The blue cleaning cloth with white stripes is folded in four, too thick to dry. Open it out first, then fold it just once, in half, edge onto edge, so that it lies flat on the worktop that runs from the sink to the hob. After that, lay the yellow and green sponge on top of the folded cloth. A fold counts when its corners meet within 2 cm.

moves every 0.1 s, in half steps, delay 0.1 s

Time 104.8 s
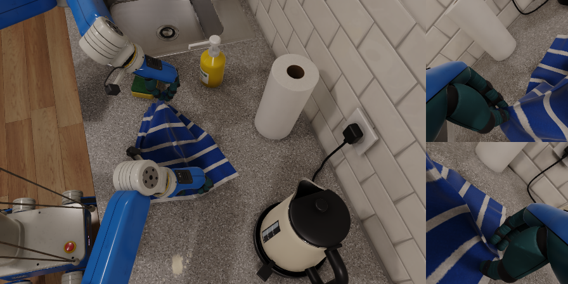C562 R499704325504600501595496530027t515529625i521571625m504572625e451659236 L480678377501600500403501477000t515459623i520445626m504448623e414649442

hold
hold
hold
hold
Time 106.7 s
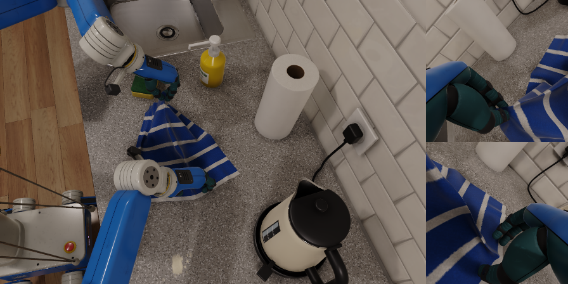C562 R499704325503600501595497530047t515521624i521583625m504582625e451658236 L481678377501600500403501477000t515459623i520445626m504448623e414649442

R497478497499502504500
R494478498499502504500
R496484499
R496490499
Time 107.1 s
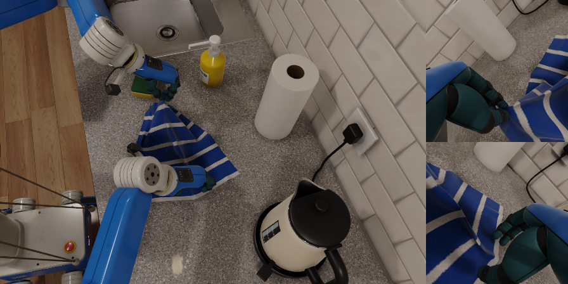C562 R498701325501600500596499529048t515520624i521583625m504582625e452656236 L481678377501600500403501477000t515459623i520445626m504448623e414649442

hold
R498496499
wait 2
Rt501511501i501492501m500492501
Rt500510501i502495501m499494502
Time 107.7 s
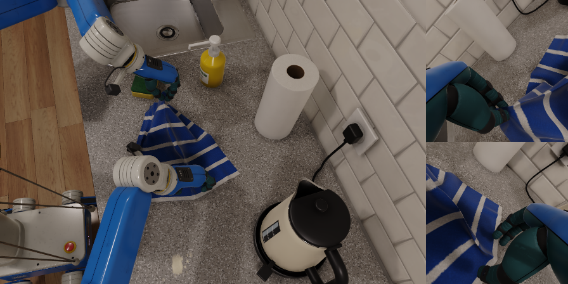C562 R499700324501600500596499529047t515520624i521583625m504582626e452656236 L481678377501600500403501477000t515459623i520445626m504448623e414649442

Rt501511500i502495501m500494502
Rt501511499i500495501m500494501
Ri500495501m500492500
Ri499494501m500492500
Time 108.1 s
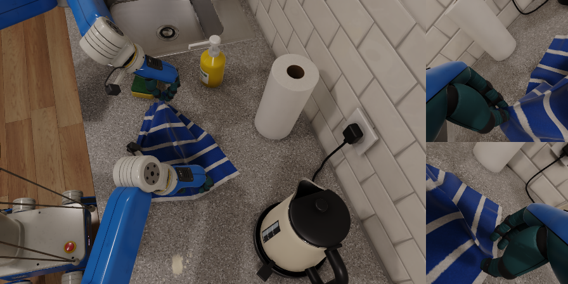C562 R499700324501600500596499529025t516534625i522575627m503573628e452656236 L481678377501600500403501477000t515459623i520445626m504448623e414649442

Ri500493500m500492499
Ri499491499m501491498
Ri499491499m501491498
Ri499491499m500493499
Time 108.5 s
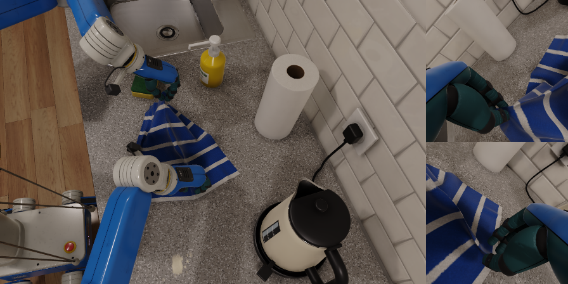C562 R499700324501600500596499529011t516538624i522566627m504562626e452656236 L481678377501600500403501477000t515459623i520445626m504448623e414649442

Ri500493498
Ri500495499
hold
R498498499501500498500
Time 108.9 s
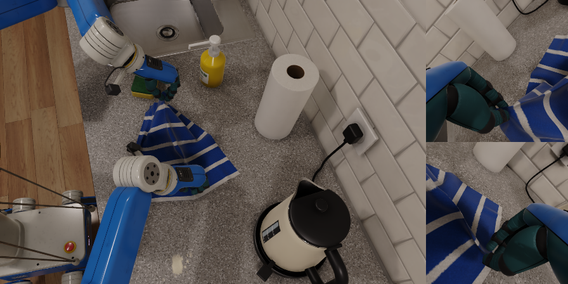C562 R499700324501600500596499529004t517538624i521557626m504557626e452656236 L481678377501600500403501477000t515459623i520445626m504448623e414649442

R498504499502500494500
R499508498503500490500
R501510498
R500510500502500494500
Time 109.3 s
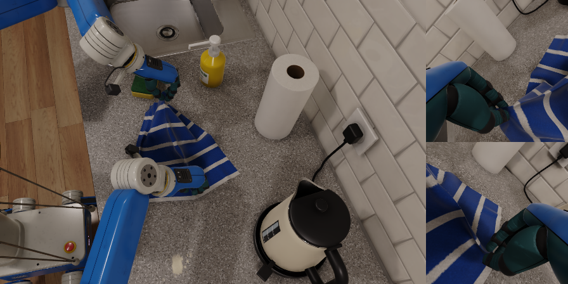C562 R499702324505600501596495529004t517538624i521557626m504557626e451657235 L481678377501600500403501477000t515459623i520445626m504448623e414649442

R499512502
R500510500
R500508500
hold
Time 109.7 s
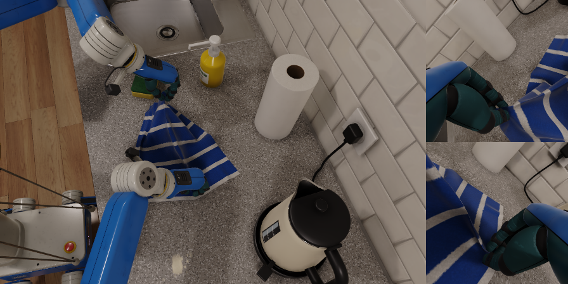C562 R499704324506600502595493529004t517538624i521557626m504557626e451659235 L481678377501600500403501477000t515459623i520445626m504448623e414649442

R498502499
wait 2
Ri500506500m501506499
hold
Ri500506500m500506500
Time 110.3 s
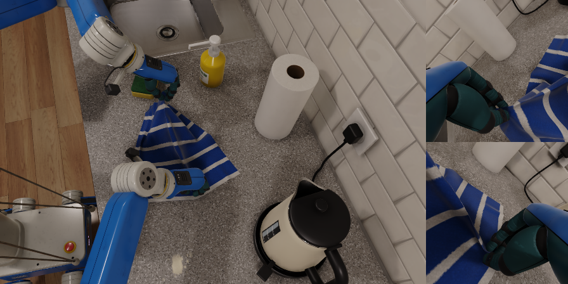C562 R499704324506600502595493529006t516539624i521559626m504560625e451659235 L480678377501600500403501477000t515459623i520445626m504448623e414649442

Ri500505500m500505501
hold
hold
hold
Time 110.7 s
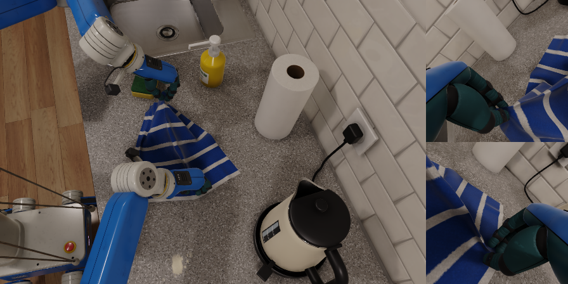C562 R499704324506600502595493529011t516539624i521565625m504565626e451659235 L480678377501600500403501477000t515459623i520445626m504448623e414649442

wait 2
R500492500
R500482500
R500470500
R496464499 L498500499
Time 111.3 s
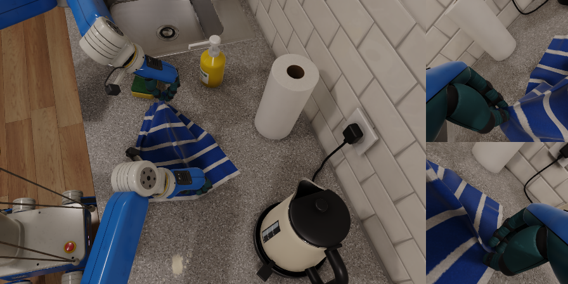C562 R500703324506600502595494529012t516538624i521566626m504566626e451658235 L481678377501600500403501477000t515459623i520445626m504448623e414649442

R497468497 L499508502
R495476497 L503516503
R496480493e499498498 L509526504
R496480491 L511532505
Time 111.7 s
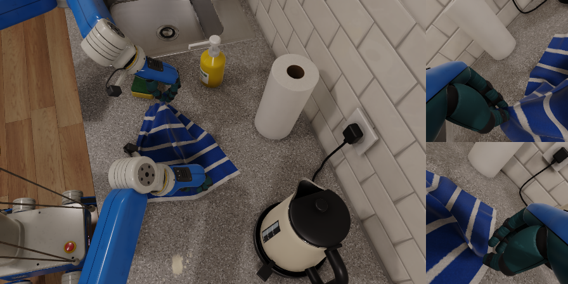C562 R499697324506600502595493529013t516538624i521566626m504566626e451655234 L481680378501600500403501477000t515459623i520445626m504448623e413651442

R495482486 L511536507
R494484484 L509538506
R492484483 L509534506
R492486483 L507532506
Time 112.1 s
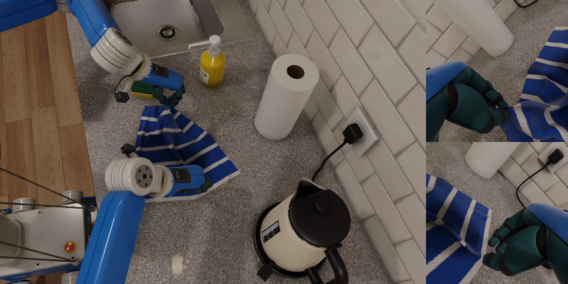C562 R499694321506600502595493529013t516538624i521566626m504566626e450654231 L484688379501600500403501477000t515459623i520445626m504448623e412655442

R494488482 L505530505
R494490484 L504530507
R495492488 L504528507
R496494491 L502528509
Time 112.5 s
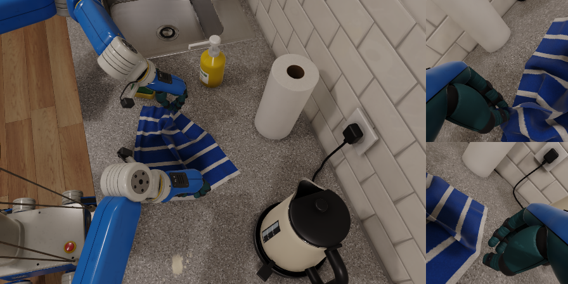C562 R498693318506600502595493529013t516538624i521566626m504566626e449652229 L485694380501600500403501477000t515459623i520445626m504448623e411657442

R497494495 L500524508
R497496497 L500522508
L500516506
L499510504
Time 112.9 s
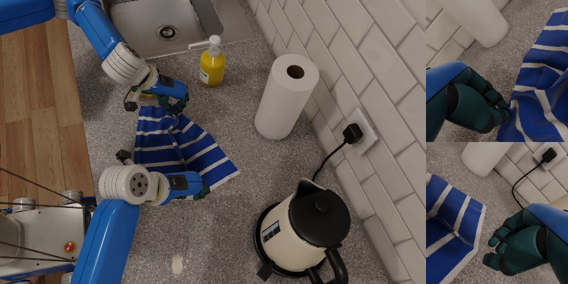C562 R497692317506600502595493529013t516538624i521566626m504566626e448652228 L486699382501600500403501477000t515459623i520445626m504448623e410660442

hold
L498500501
R498496499
hold
hold
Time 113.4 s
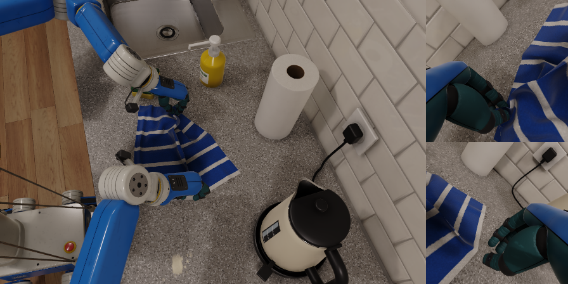C562 R497692317506600502595493529013t516538624i521566626m504566626e448652228 L486701382501600500403501477000t515459623i520445626m504448623e409660443

R499512510500498500500
R501526519500496500500
R503542528500494500500
R505546528500492500500
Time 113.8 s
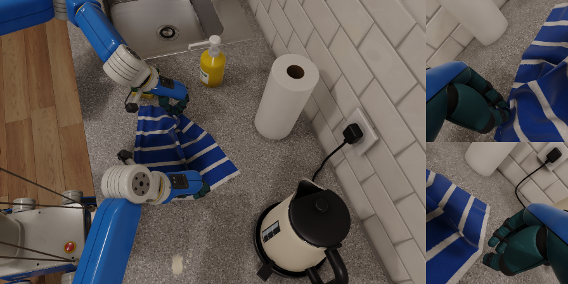C562 R498697320506600502595494531013t516538624i521566626m504566626e449655230 L486701382501600500403501477000t515459623i520445626m504448623e409660443

R505540522
R502526509
R499516502 L498496499
R500510500
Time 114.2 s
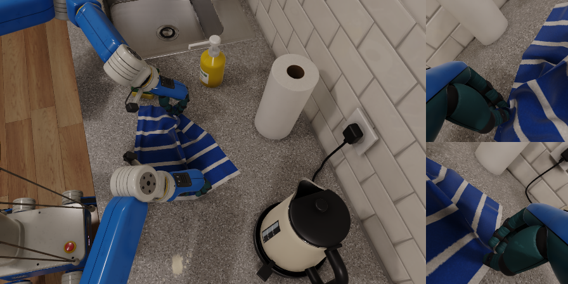C562 R499704323506600502594494534013t516538624i521566626m504566626e449658232 L486701382501600500403501477000t515459623i520445626m504448623e409660443

R500506500
R500502500
hold
hold
Rt503514495
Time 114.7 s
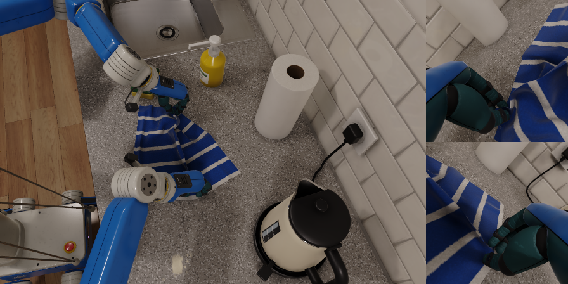C562 R499704323506600502594494534013t516538624i521566626m504566626e449659233 L486701382501600500403501477000t515459623i520445626m504448623e409660443

hold
hold
hold
hold
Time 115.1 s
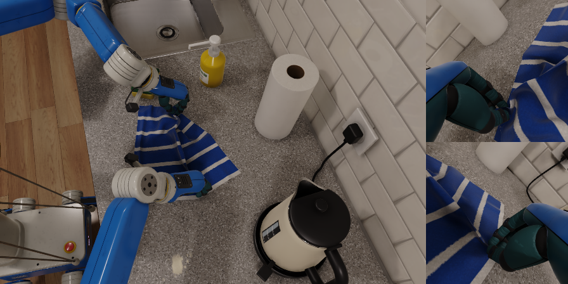C562 R499705323506600502594494534000t519552619i521566625m504566625e449659233 L486701382501600500403501477000t515459623i520445626m504448623e409660443

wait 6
R498490499t496472505i500505500m500505500
R499478498t497467506i500515500m500516500
R501468496t497469504m500516500 L498496499
R499462496499500502500t499481501m500510500 L498492499
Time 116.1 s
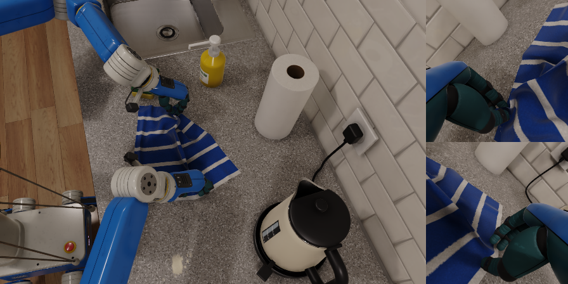C562 R499702322506600502594494534041t516523625i521578626m504579626e449657232 L486701382501600500403501477000t515459623i520445626m504448623e409660443

R498464493m500502500 L498480499
R496466491 L498466499
R493472486499500502500 L499454498e510472501
R492472483 L499446496
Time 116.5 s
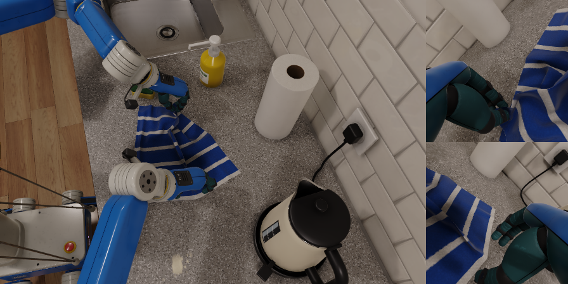C562 R499696321505600502594495534052t515514625i521581626m504581626e450654231 L486697382501600500403501477000t515459623i520445626m504448623e410659443

R492474483 L499442496
R491476485499500502500 L501440498
R493482488 L501442498
R494486490 L499450498
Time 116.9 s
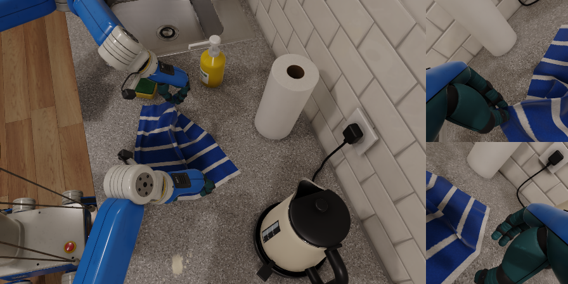C562 R498691318503600501594496534053t515513625i521581626m504581626e448650228 L487685382501600500403501477000t515459623i520445626m504448623e412652442

R495492495 L498460499
L500472500
L500484500
hold
